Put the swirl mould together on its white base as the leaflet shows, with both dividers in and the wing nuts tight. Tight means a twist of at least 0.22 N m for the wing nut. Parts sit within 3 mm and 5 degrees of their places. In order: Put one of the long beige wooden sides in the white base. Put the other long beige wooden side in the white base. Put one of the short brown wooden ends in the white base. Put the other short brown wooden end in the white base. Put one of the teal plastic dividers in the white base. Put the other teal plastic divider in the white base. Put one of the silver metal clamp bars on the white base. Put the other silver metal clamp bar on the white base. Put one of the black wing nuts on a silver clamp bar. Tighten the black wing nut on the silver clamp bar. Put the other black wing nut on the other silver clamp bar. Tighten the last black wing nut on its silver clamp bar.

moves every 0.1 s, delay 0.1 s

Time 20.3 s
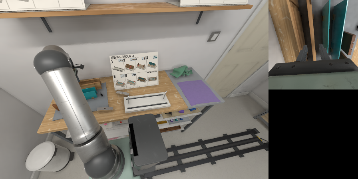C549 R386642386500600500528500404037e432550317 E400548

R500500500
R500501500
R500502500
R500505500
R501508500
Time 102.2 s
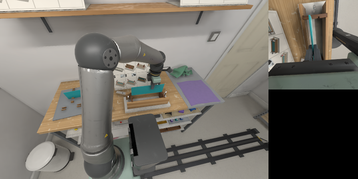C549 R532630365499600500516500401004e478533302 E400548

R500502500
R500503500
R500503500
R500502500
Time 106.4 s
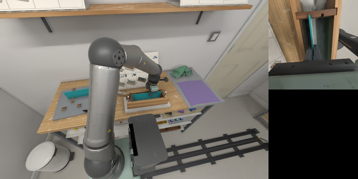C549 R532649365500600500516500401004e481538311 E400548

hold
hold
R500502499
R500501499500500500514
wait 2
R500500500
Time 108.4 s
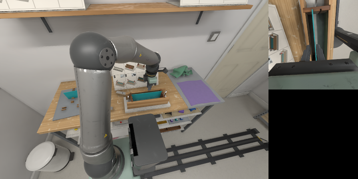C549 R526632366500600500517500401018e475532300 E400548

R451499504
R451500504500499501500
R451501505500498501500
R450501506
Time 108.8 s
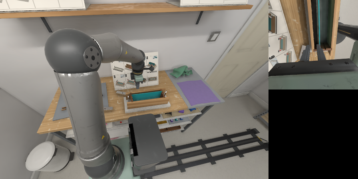C549 R503630367500600500518500402021e469529294 E400548

R450501506500499500500
R451501506500499500503
R452500505500498500500
R452499505
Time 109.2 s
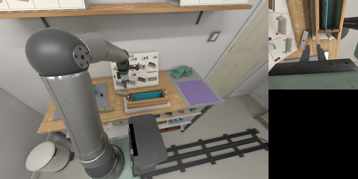C549 R480630370500600500520500402024e464528292 E400548

R452499504500499501500
R452500505500499501500
R452500505500499500500
R451500505500498500503
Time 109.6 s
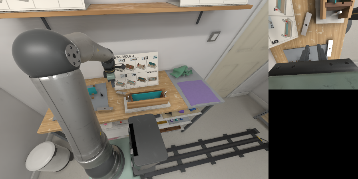C549 R459630372500600500522500402024e458528291 E400548

R450500506
R450500506500499500504
R451501506500499500500
R451502505500499501505
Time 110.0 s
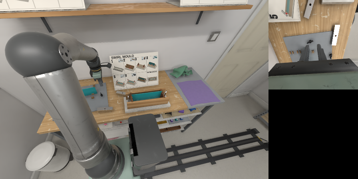C549 R436630374500600500524500403024e451530294 E400548

R451502505500499501500
R451501505500498500500
R451502506
R453506507
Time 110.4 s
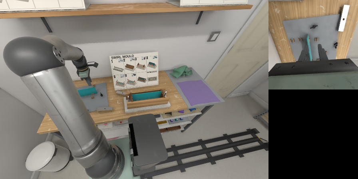C549 R414630376500600500526500403029e443534298 E400548

R462519505500499501500
R474533503
R487537501
R496535499
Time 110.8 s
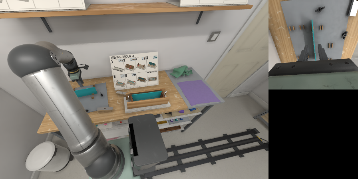C549 R397639378500600499527499404029e433541304 E400548

R501529498
R501523499
R501515500
R501509500
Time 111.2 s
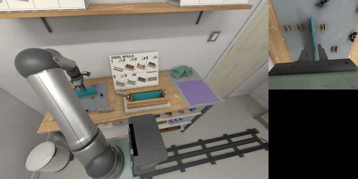C549 R396652377499600500527500404029e430545308 E400548

R500504499
hold
R500500500
hold
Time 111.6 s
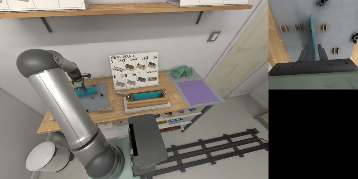C549 R397654377499600500527500404029e430546309 E400548

R500500501500500500471
R500500500
hold
hold
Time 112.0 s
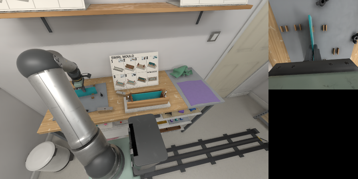C549 R397654377499600500527500404004e430546309 E400548

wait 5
R500499500
hold
R500497500
R500496500
R500494500
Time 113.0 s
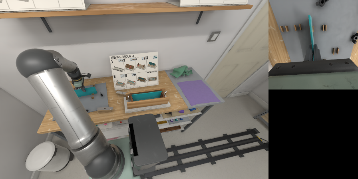C549 R397653377499600500527500404004e430546309 E400548

R500494500
R500494500
R500494500
R500495500
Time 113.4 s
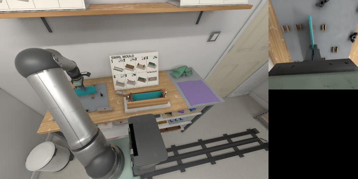C549 R397651377499600500527500404004e430545308 E400548

R500496500
R500497500
hold
hold
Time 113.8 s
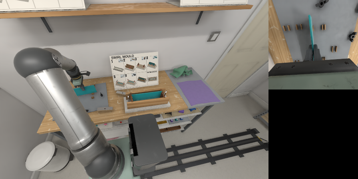C549 R397650377499600500527500404004e431544307 E400548

hold
R500497499
R500494499
R500489500
R500485500
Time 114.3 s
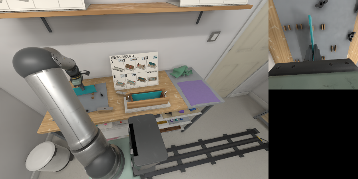C549 R397648377499600500527500404004e431544307 E400548

R500479500
R501473500
R501468500
R502464500
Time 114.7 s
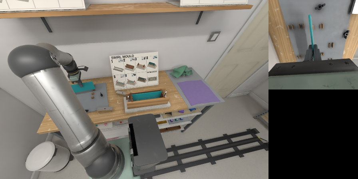C549 R397637377499600500527500404004e433541304 E400548

R508461499
R517460498
R528470496500501500500
R538483495
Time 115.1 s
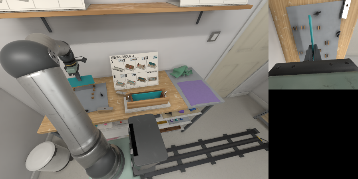C549 R402620376499600500527500404004e439536299 E400548

R543492494500501500500
R545497493
R546499493500501500500
R546500493
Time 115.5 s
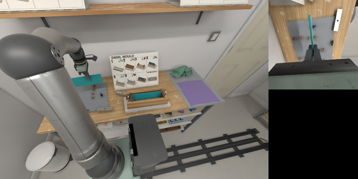C549 R422617374499600500526500403004e448531293 E400548

R546500492500501499500
R546499492500502499500
R545499493
R546499494499501500500
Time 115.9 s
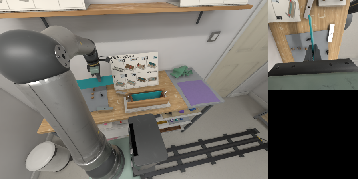C549 R443617371500600500524501403004e456527287 E400548

R547499494
R546499493500501500500
R545499493500502500500
R544499494
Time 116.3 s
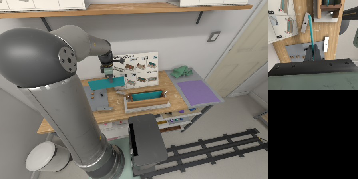C549 R461617368499600500523500403004e461526284 E400548

R545500494500501500500
R546500493
R545500493500501499500
R544500494500502499500
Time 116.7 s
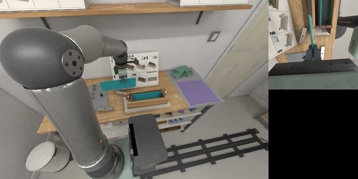C549 R484617365499600500521500402004e465525283 E400548

R545499494
R547499493500501500500
R547500493500501500500
R547500494500501500500
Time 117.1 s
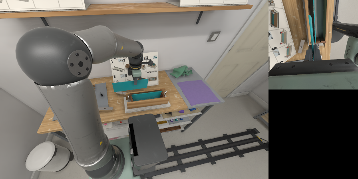C549 R504617362499600500519500402004e468526285 E400548

R546500494500501500500
R544501493500502500500
R541502493
R534505495
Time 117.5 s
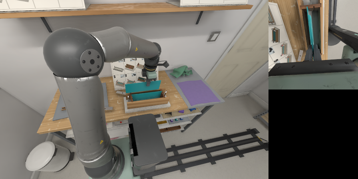C549 R522617360499600500517500401004e473528291 E400548

R521514497
R508522499
R502521499
R500517500
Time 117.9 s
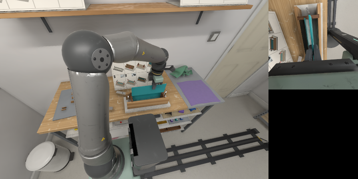C549 R532624359499600500517500401004e476530297 E400548

R500512500
R499508500
hold
hold
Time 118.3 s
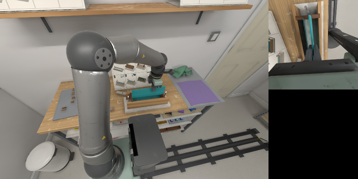C549 R532629359499600500517500401004e476531299 E400548

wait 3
R500500500
R501501499
R501502499500501500500
R500502500
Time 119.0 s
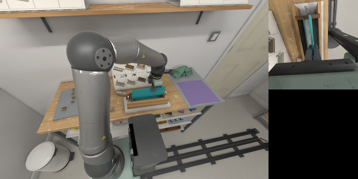C549 R533630358499600500516500401004e476531299 E400548

hold
hold
R501500500
hold
R500500500
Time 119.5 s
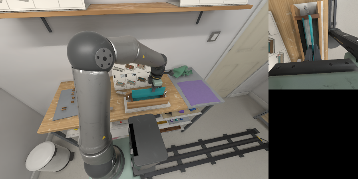C549 R533630358500600500516500401004e476532299 E400548

hold
hold
hold
hold
R500500500
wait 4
R499500500500499500500
hold
R499499501
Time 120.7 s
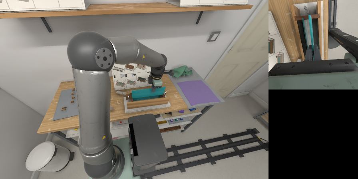C549 R533630358500600500516500401004e476532299 E400548

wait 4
R500500500
hold
hold
R500501500
hold
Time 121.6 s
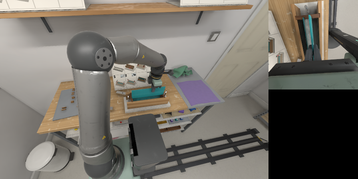C549 R532630359500600500517500401004e476532299 E400548

hold
R500501499
hold
hold
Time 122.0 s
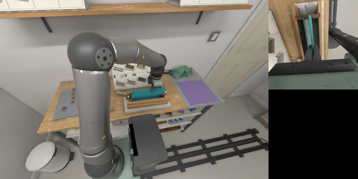C549 R532631359500600500517500401004e476532300 E400548

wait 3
R501500500
R501500501
hold
R500501500
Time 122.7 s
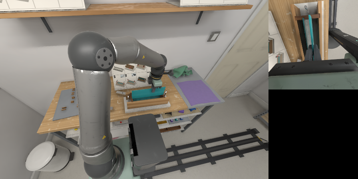C549 R533631359500600500517500401004e476532300 E400548

hold
R500501500
R500501500
R499501500
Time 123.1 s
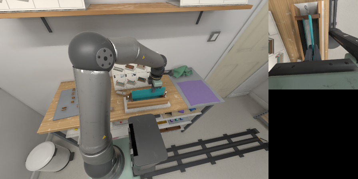C549 R533631359500600500517500401004e477532300 E400548

hold
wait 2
R500501500
R500502500
R500503501
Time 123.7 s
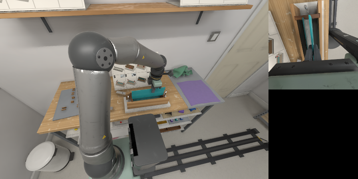C549 R532632359500600500517500401004e476532300 E400548

R500504501
R501505501
R501505500
R500505500
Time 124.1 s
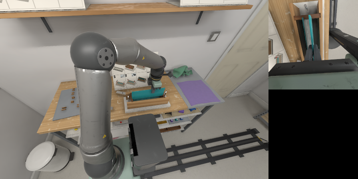C549 R532633359500600500517500401004e477533301 E400548

R500504500
R500503500
R500503500
hold
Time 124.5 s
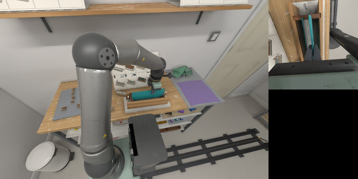C549 R533636359500600500517500401004e477533302 E400548

hold
hold
R500501500
R500502499
R500505499
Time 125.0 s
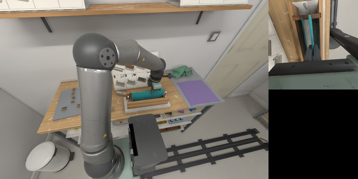C549 R533637359500600500517500401004e477533303 E400548

R500507500
R500508500
R500508500
R500508500
